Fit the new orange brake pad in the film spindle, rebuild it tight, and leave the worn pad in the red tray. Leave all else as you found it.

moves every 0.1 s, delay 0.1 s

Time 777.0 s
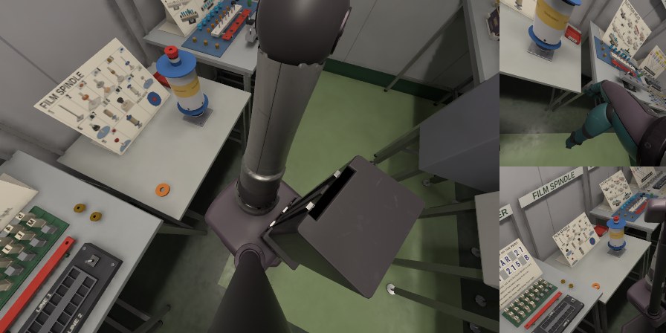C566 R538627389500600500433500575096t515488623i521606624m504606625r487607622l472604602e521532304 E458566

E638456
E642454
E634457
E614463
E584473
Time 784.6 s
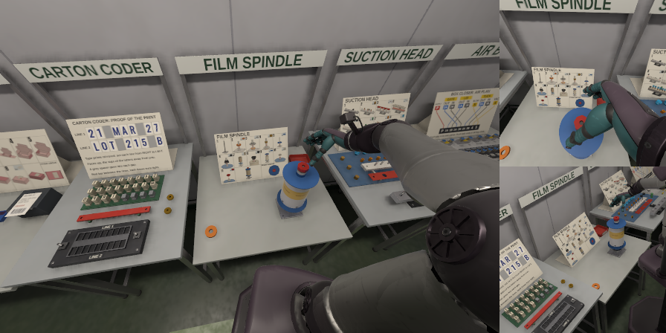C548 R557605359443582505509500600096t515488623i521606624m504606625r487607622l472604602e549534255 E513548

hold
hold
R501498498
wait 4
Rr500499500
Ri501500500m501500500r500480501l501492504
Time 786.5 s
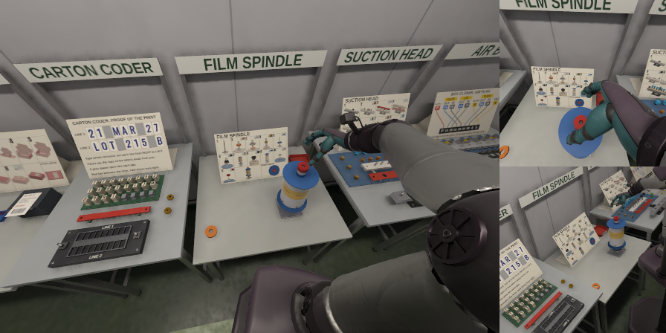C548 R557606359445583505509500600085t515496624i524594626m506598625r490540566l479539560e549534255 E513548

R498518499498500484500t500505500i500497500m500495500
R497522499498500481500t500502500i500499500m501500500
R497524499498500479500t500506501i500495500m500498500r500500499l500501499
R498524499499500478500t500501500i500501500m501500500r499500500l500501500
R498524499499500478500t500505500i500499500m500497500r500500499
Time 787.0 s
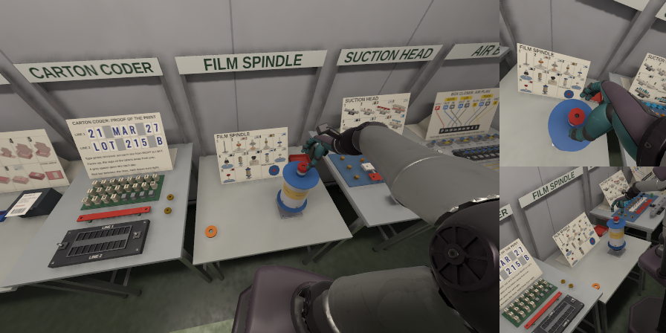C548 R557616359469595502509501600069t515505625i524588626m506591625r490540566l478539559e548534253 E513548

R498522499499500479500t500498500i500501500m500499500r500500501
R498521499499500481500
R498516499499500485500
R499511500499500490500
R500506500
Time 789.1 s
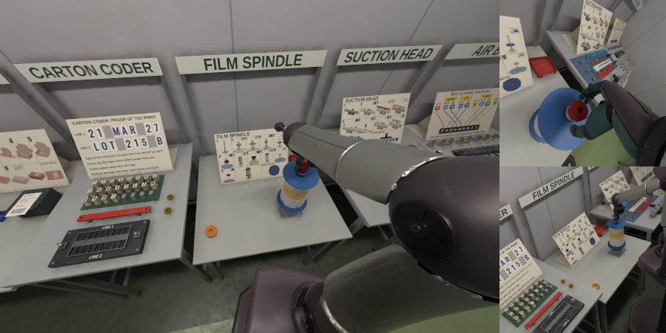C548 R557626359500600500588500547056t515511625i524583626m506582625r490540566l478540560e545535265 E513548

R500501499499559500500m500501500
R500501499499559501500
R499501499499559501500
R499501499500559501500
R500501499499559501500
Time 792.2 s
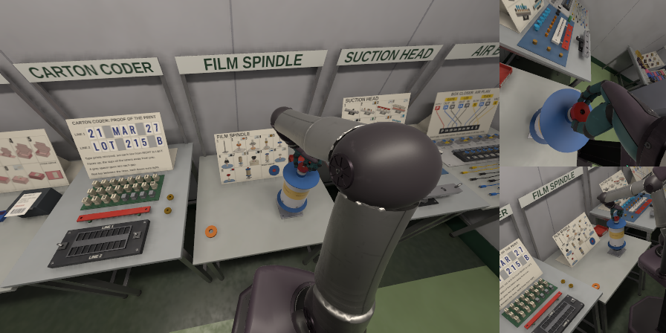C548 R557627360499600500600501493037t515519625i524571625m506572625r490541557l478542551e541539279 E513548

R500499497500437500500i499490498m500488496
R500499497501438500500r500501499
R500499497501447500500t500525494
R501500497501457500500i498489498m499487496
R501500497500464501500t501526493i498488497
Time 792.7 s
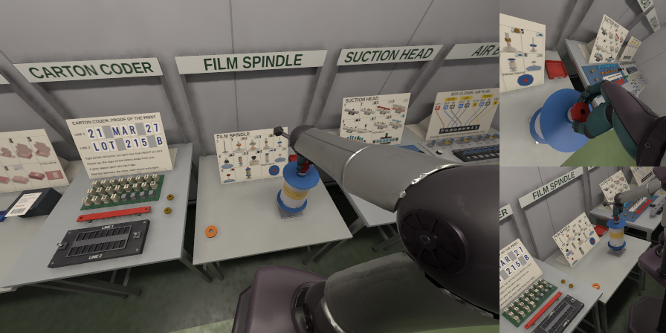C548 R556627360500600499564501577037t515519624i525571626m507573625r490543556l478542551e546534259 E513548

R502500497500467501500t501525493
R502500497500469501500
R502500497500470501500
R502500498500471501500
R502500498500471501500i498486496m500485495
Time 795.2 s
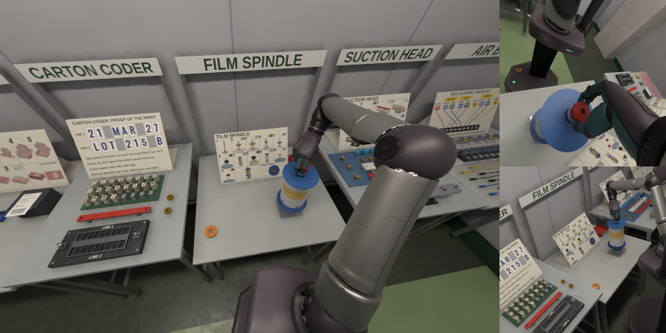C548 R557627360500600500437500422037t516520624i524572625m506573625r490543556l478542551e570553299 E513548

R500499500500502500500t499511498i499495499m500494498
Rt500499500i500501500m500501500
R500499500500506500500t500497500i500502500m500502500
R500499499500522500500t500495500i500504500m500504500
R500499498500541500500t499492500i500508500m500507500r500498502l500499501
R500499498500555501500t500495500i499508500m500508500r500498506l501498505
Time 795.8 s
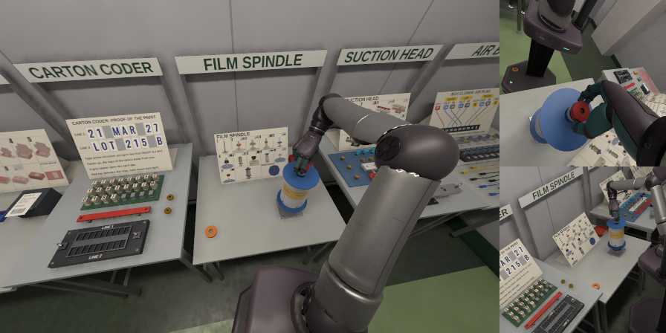C548 R557627360501600501430501429043t516517624i525575625m506576625r490543556l478542551e570552298 E513548

R501499498500561501500t500498500i499505500m500504500r500498505l500499504
R500498499500563501500i499500500m500501500r500501505l501498504
R500498499500564501500m500498500r500500505l501499504
R500499499500564501500i500499500l501499504
R501499498501564501500m500499500r500499503
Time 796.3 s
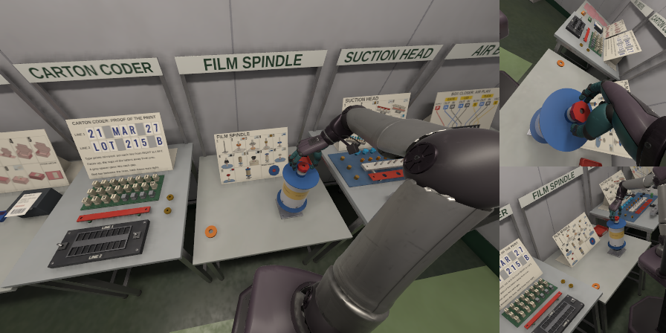C548 R556627360501600500401501511054t515512624i523581626m506582625r490541563l479539557e566542281 E513548

R501499498501564500500
R500499498501562500500
R500499499501555500500
R500499499501546500500
R500499499501541500500
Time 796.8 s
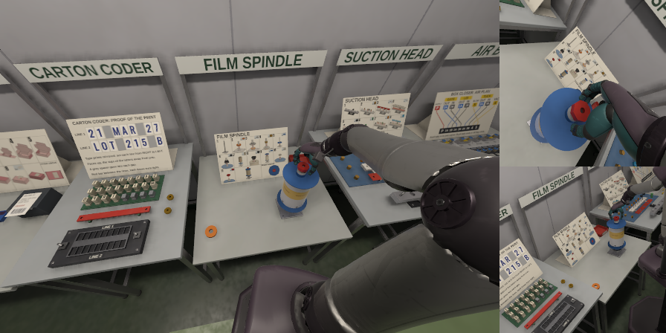C548 R557627360501600499452501588053t515512624i524581626m506581625r490540566l479539559e553535262 E513548

R499499499500537500500
R499499499501533500500
R500499500501531500500
R500499500501530500500
R500499500500531500500
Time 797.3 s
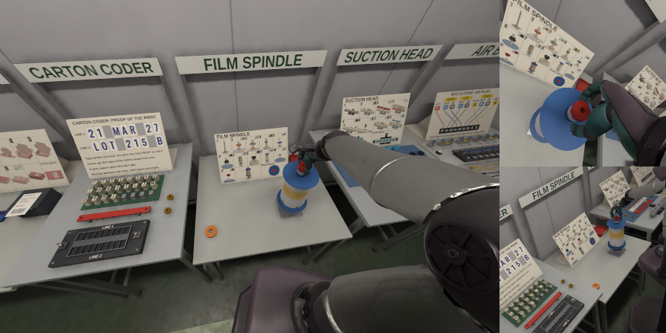C548 R557627360500600499507501600053t515512624i524581626m506581625r490540566l479539559e548534255 E513548

R500499499500532500500
R501499500500534500500
R502498500501535500500
R502499500501543499500
R501499500500552499500
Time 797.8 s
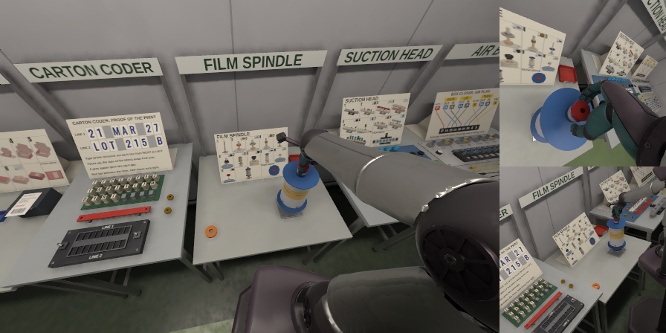C548 R556627360499600499554501584053t515512624i524581626m506581625r490540566l479539559e547534257 E513548

R500499500500560499500
R500499500500563500500
R501500499500563500500
R501500498500563500500
R500501498499563500500
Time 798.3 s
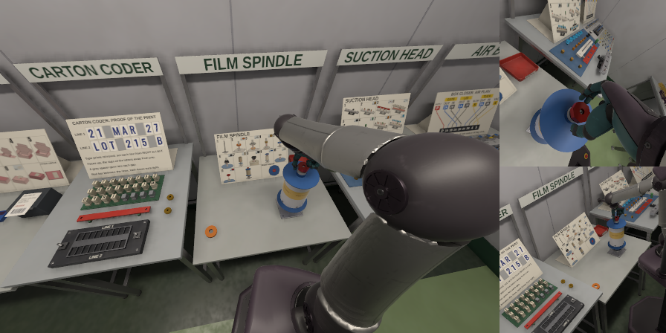C548 R557627360499600500599500511053t515512624i524581626m506581625r490540566l479539559e545537275 E513548

R500501498499564500500
R500501498499563501500
R500500498499562501500
R500499499499545501500
R500500499499524501500
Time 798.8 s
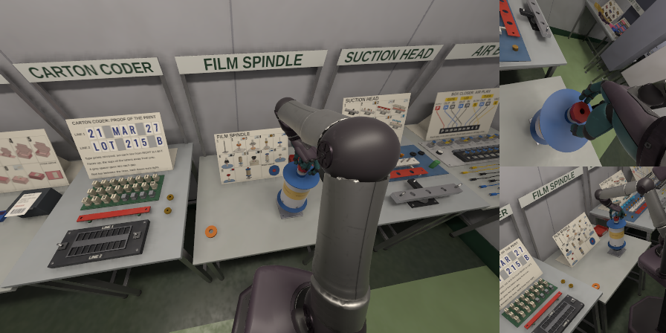C548 R557627360501600501565500424053t515512624i524581626m506581625r490540566l479539559e542547295 E513548

hold
R501500498500502501500
R501499499
Rt500504500i500497500m500496500
Rt500512500i500488500m500488500
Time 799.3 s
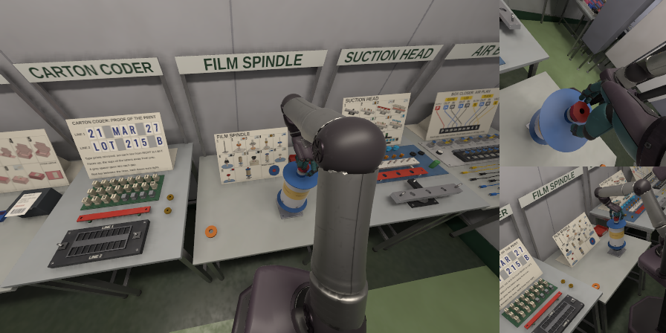C548 R557627360500600500547500412053t515512624i524581626m506581625r490540566l479539559e542549299 E513548

R501500499501499500500i500488500m500488500
R501500499501498500500t500506499i500497499m500497499
R501499499500497500500t501517496i499495498m500494497r500501498l500501498
R501500499500482501500t502530491i498488497m500489495r500500497l500500497
R501499498500463500500t503534489i498485497m499485495l501500497
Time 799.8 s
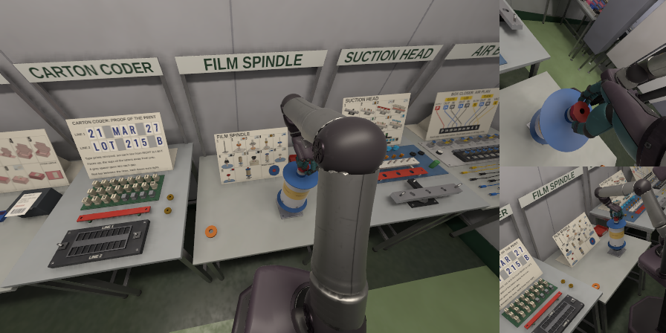C548 R557627360500600500549500413040t515519624i524574625m506574625r490540565l479539559e542549299 E513548

R501499498500447500500t503534489i499482496m499483495r500500497l501501498
R501499498500440500500i499482496r500500497l501501498
R501499498500438500500l500500498
R501499499500437500500i498483496r500500497l500500498
R501499499501437500500t502533489i498484496m501486495l500500498
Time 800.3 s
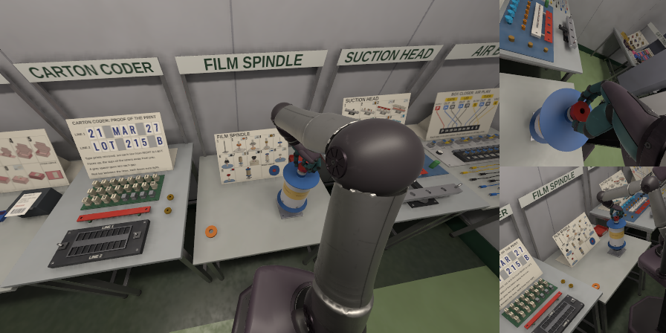C548 R557627360499600500595501470037t516520624i524573625m505572625r490540561l479540555e542541285 E513548

R501499499501437500500t502531490i499485496r500501497l500501498
R501499499501437500500t502530491i499486497m500487496l500501498
R500499499501438499500
R500499499501445499500t501529491i498487497m500488496r500501499l500501499
R500499498501454500500t501528492
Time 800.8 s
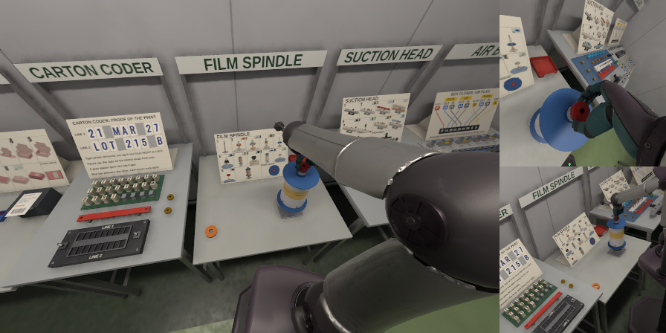C548 R557627360500600499578501563037t516520624i524573625m506572625r490541557l479541552e546535263 E513548

R501499499500461501500r499501499
R501499499500465501500r499501499
R501499499501468500500
R501499499501469500500
R501499499500470501500
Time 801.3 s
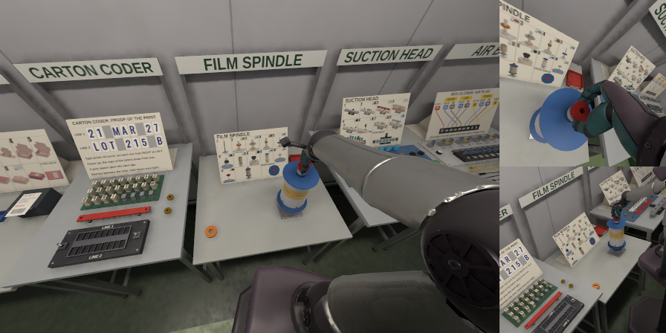C548 R557627360501600499526501597038t516521624i524574625m506573625r490542556l478542551e547534254 E513548

R501499499500470501500
R500499499500468501500
R500499499500464501500t501529492i499485497m499486496r500501499
R500499499500462501500
R500499499500455502500e522505526
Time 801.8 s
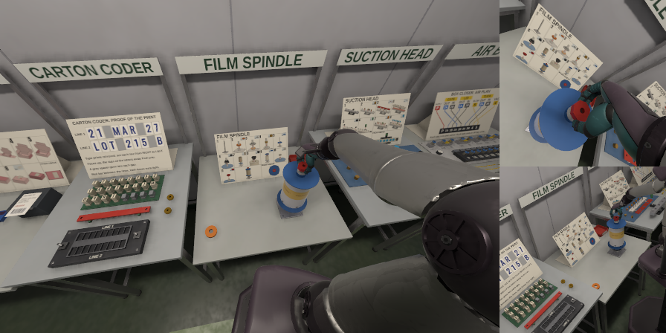C548 R557627360502600499477501597037t516521624i524574625m506573625r490542556l478542551e549534257 E513548

R500499500500447502500
R500499500500440502500t501527492
R500499499500438501500
R500499499500437501500
R500499499499437501500
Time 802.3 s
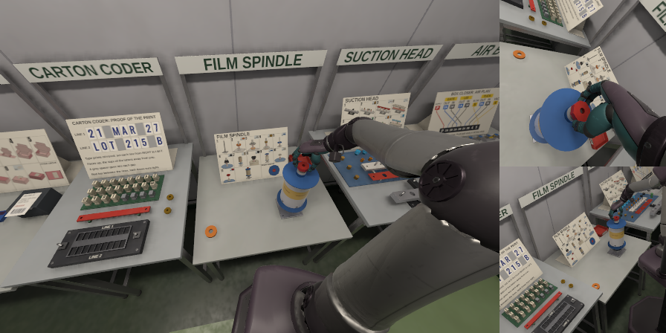C548 R556626360501600501413501550037t515521624i524573625m506573625r490543556l478542551e561538272 E513548

R500499499499436500500t502527492i498487497m500487496
R500499499499437500500
R500499499499437500500
R500499499499438500500
R500499499499453500500
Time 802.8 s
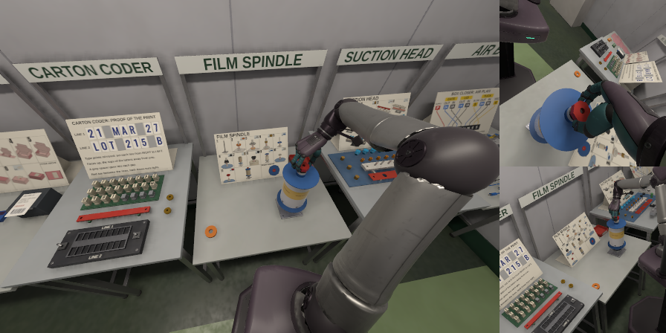C548 R556626360500600501411501455038t515521624i523574625m506573625r490543556l478542551e571548292 E513548

R500499499499474500500
hold
hold
hold
Rt501518496i499491498m500492497
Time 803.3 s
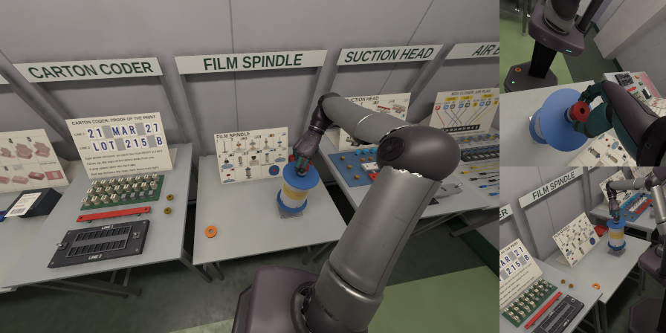C548 R556626360500600500437500422038t515521624i523574625m506573625r490543556l478542551e571553299 E513548

R500499498500501500500t500504500i500498500m500498500
R500499498500502500500t500498500i500502500m500501500
R500499498500506500500t500497500i500504500m500504500
R501500499500522500500t500494500i500507500m500507500r500499501l500500501
R501500499500540500500t500493500i500506500m500508500r500498504l501498503
R501499498501555500500t500495500i500503500m500504500l501498505
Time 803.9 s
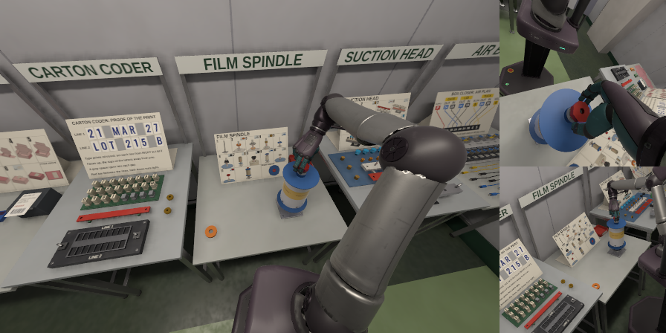C548 R556626360500600500425500434049t515515625i523579625m506578625r490542556l478542551e572552297 E513548

R501499498501561500500t500499500r500499507l500499503
R500499499500563500500r500499505l500499502
R500499499500563501500r500499504l500500502
R500499499501563500500m501500500r500500502
R501499499501563500500r500500502
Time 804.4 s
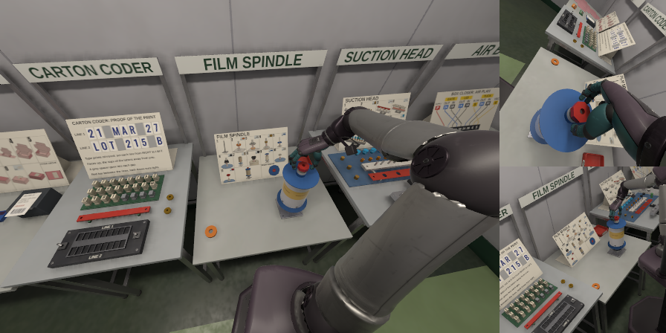C548 R556627360500600499402501521053t515512625i523581625m506581625r490540564l478539556e568542281 E513548

R501499499501563500500l500500502
R501499499501562500500
R500499499501556500500
R500499498501548499500l501500501
R500499498501542499500
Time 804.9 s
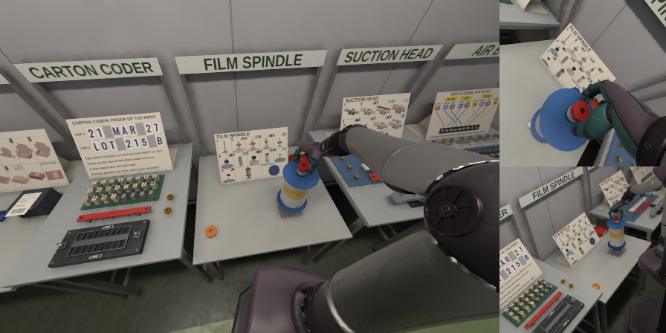C548 R557627360500600499459501591053t515512625i523581625m507581625r490540566l478540559e554535262 E513548

R500499499501537499500
R500499500501533500500
R500499500501531500500
R500499499501530500500
R500498499500531500500
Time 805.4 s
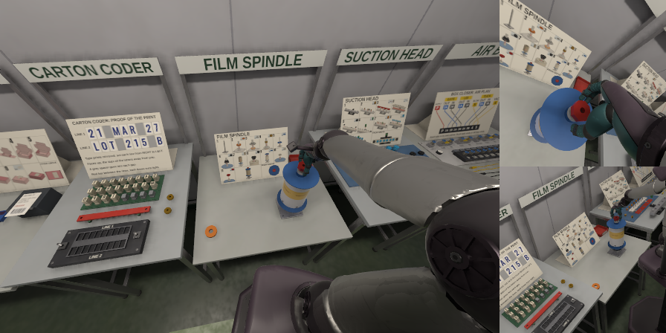C548 R557627360500600499513501599053t515512625i523581625m507581625r490540566l479540559e548534255 E513548

R500499500500533500500
R501499500500534499500
R501499500501537499500
R501498500501545499500
R501499500501554500500
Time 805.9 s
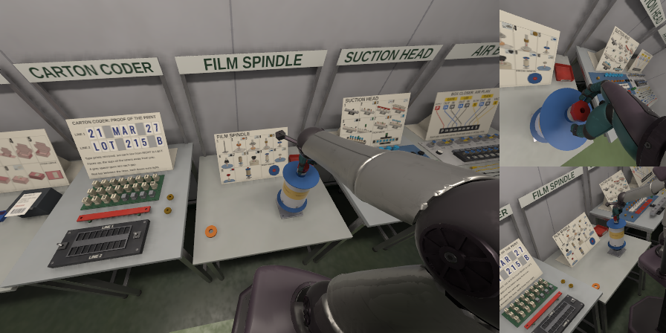C548 R556626360500600499561501579053t515512625i523581625m507581625r490540566l479540559e548534257 E513548

R501499500500561500500
R501500500500563499500
R500500499499564499500
R500500498499563500500
R500500498499563501500
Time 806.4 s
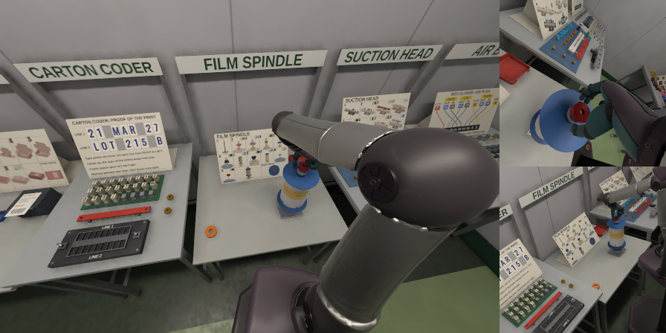C548 R557626360500600500600500497053t515512625i523581625m507581625r490540566l479540559e546538276 E513548

R501500498499563501500
R500501498499564501500
R500501498499560501500
R500500499499541501500
R500499499499520501500
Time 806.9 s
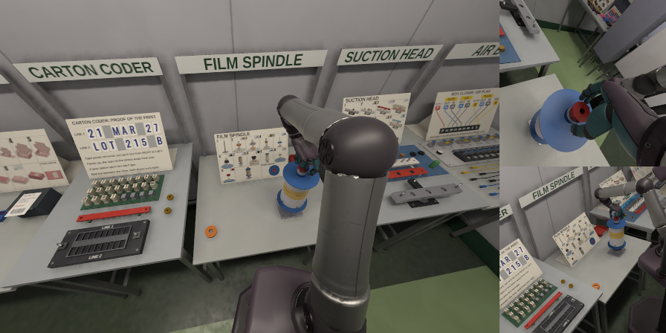C548 R557626360500600500556500417053t515512625i523581625m507581625r490540566l479540559e543547296 E513548

R501499498500506501500
R501500498
R501500499
hold
hold
Rt500512500i500488500m500488500
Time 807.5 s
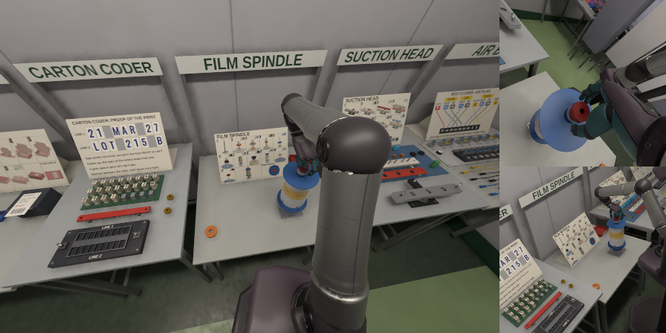C548 R557626360500600500547500412053t515512625i523581625m507581625r490540566l479540559e544549299 E513548

R501499499500499500500
R501499499500498500500t500511500i500493500m500493500
R501500499500495500500t501508498i499497499m499498498r500500499
R501500499500478500500t502521494i499491497m499491496r500500497l500500498
R501500499500459500500t503533489i498484496m499485494
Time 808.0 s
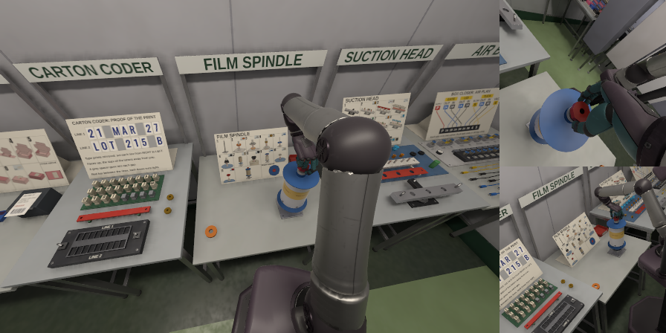C548 R557626360500600500549500413040t515519625i524574626m506574626r490540566l479540559e543549299 E513548

R501499498501445500500r500500497l501500497
R501498498501440500500t502534488i498481495m500482494r500500497
R501498498500438500500l501501498
R501498499500437499500r500500497l500500498
R501498499500437499500t502533489i498482496m501484495l500500498
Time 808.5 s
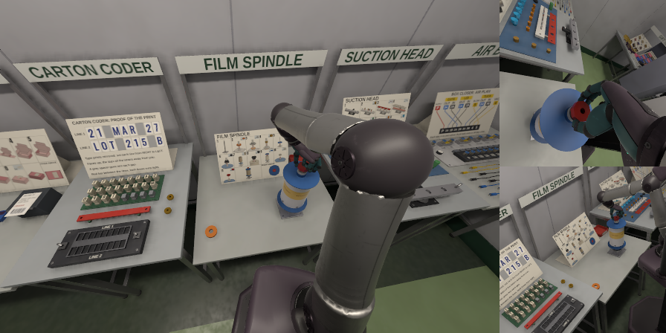C548 R557626360499600500599501483037t516521624i524573625m505573625r490540561l479540555e544539280 E513548

R501498498501437500500t502532489i498483496r500501497l500500498
R501499498501437500500t502531490i498484496m501485495l500501498
R501499498501439500500t501529491i498485497m500486496r500501498l500501498
R500499498501447500500t501528492i498486497m500487496r500501498l500501498
R500499499500456500500t501527492
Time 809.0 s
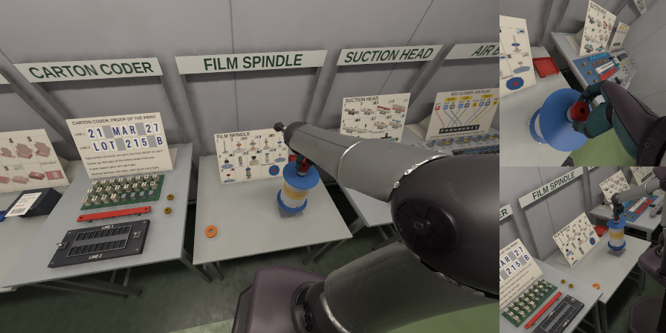C548 R556626360500600499576501565037t515521624i524573625m506573625r490541558l479541552e547535262 E513548

R501499499500462500500t501525493i498486497m500487496r499501499l500501499
R501499499500466501500r499502499
R501499498501468501500i498487497
R501499499501469501500
R501499499500470500500
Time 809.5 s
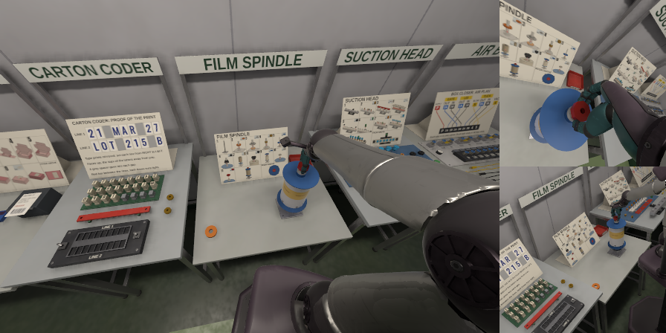C548 R556626360500600499524501597037t515521624i524573625m506574625r490543556l478542551e548534254 E513548

R501499499500469500500
R501499499500466501500t501526493i498486497
R501499499500463501500e515501516
R500499499500460501500
R500499499500452502500
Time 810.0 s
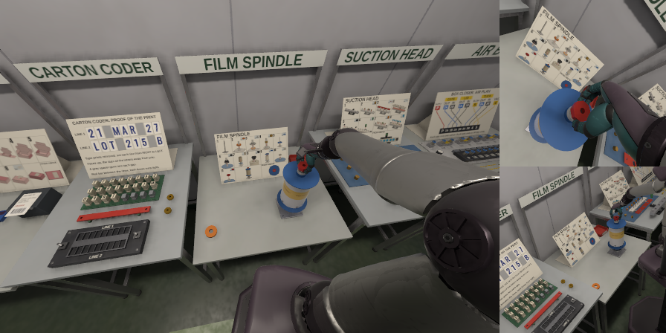C548 R557626360502600500474501596037t515521624i524573625m506573625r490543556l478542551e550534258 E513548

R500499499499444502500
R501499499499439502500
R500499499500437501500
R501499499500437501500
R500499499500437501500
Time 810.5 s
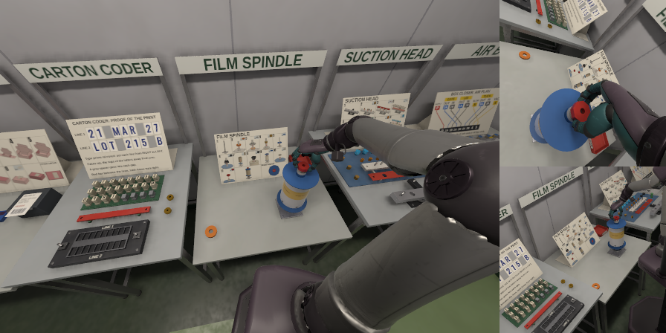C548 R556626360501600500410501544037t515520624i524573625m506573625r490543556l478542551e564539273 E513548

R500499499499437500500
R500499499499437500500
R501499499499437500500
R501499499499440500500
R500499499499459500500
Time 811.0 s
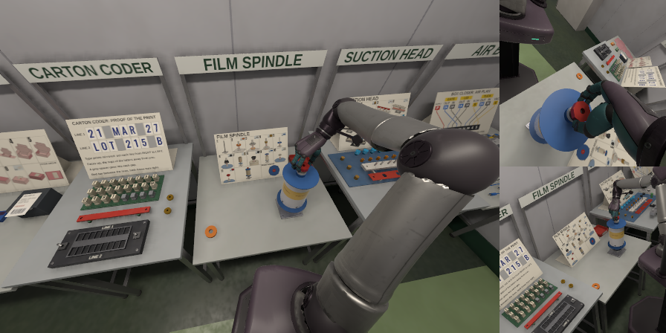C548 R556626360500600501413500450037t515520624i524573625m506573625r490543556l478542551e574550292 E513548

R500499499499480499500
R500499499500494499500
hold
hold
R501499499500501500500t501520495i498489497m500490497
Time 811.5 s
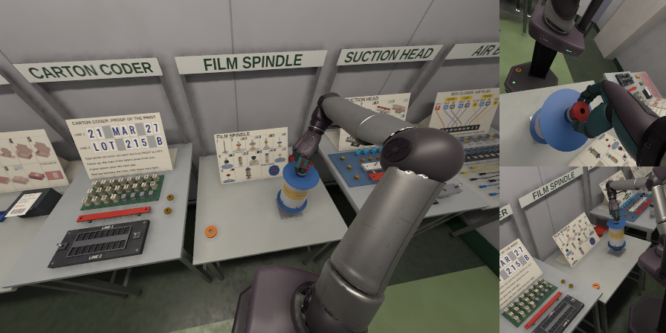C548 R556626360500600500437500422037t515520624i524573625m506573625r490543556l478542551e573554299 E513548

Rt500507499i499496499m500497499
R501499499500502500500t500499500i500501500m500501500
R500499499500505500500t500497500i500503500m500503500
R500499498500522500500t500495500i500505500m500505500
R500499498501541500500t500492500i499508500m500508500r500498504l501498503
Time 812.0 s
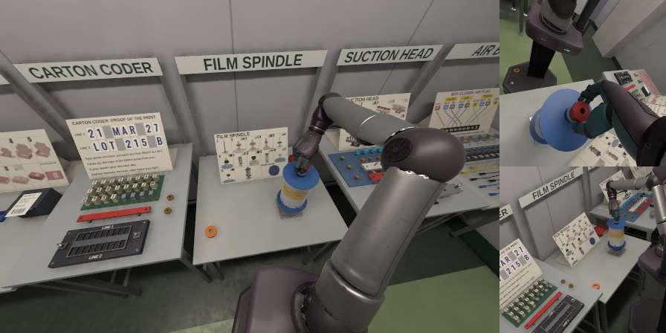C548 R556626360500600500433500425043t515518624i525575625m506576625r490543556l478542551e573554298 E513548

R501499498501555500500t500494500i499506500m500505500r500499504l501497504
R501499498500561500500t500497500i499502500m500502500r500498507l500499504
R500499499500563501500t501500500m500499500r500500504l500499502
R500499499501563501500i500499500r500500504l500500502
R501499499501563500500r500500502
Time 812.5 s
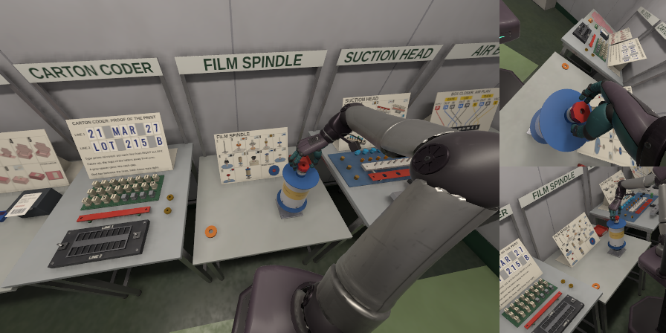C548 R556626360501600500400501502054t515512624i523581625m506581625r490541563l478540555e572545284 E513548

R501499499501564500500t500501500r500500502l501500502
R501500499501564500500r500500502
R500500498501562500500l500500502
R500499498501555500500r500499501l500500502
R500499498501547500500
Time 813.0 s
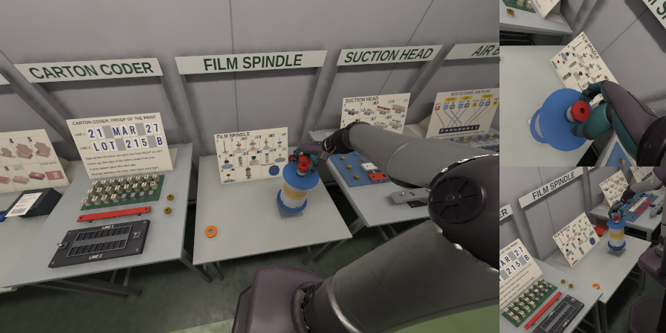C548 R556626360500600499445501584053t515513624i524581625m506581625r490541565l478539558e557536265 E513548

R501499499501542500500
R500499499501537500500
R500499499501533499500
R499499499500531499500
R500499500500530500500
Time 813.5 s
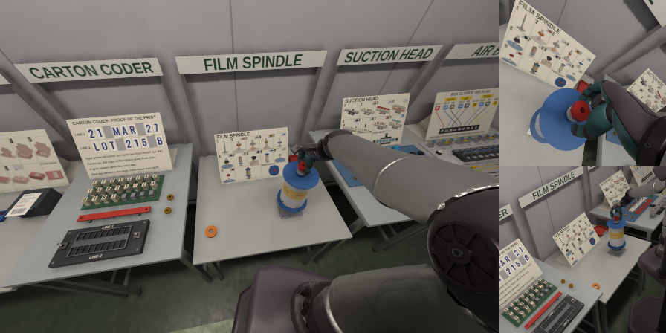C548 R557626360500600499503501600053t515513624i524581625m506581625r490540566l478539559e549534255 E513548

R500499500500531500500
R501499500501533500500
R501499500501535499500
R501499500501537499500
R501499500500545500500
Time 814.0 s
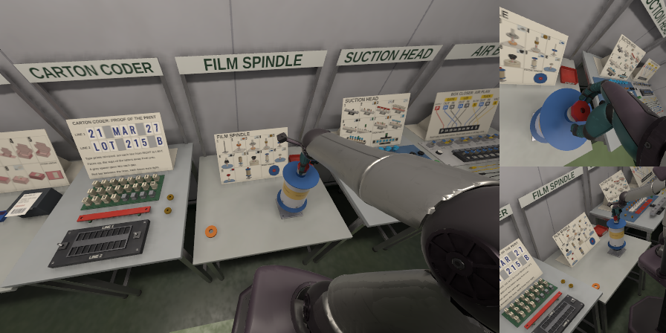C548 R556626360500600499551501586053t515513624i524581625m506581625r490540566l478539559e548534256 E513548

R501499500500554500500
R501499500500561499500
R501499499500563499500
R500500499500564499500
R500500498500564500500
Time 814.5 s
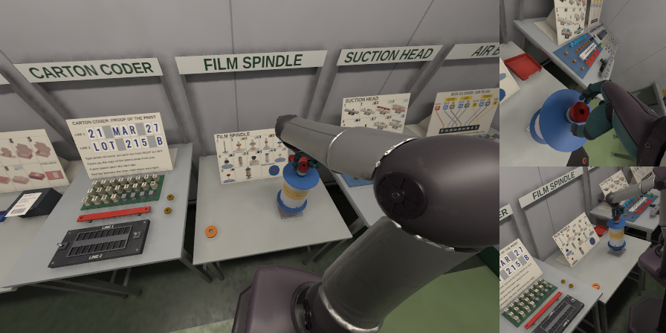C548 R557626360500600500598500517053t515513624i524581625m506581625r490540566l478539559e547536271 E513548

R500501498499563500500
R501501498499563501500
R501500498499563501500
R500500498499560501500
R500500499499541501500
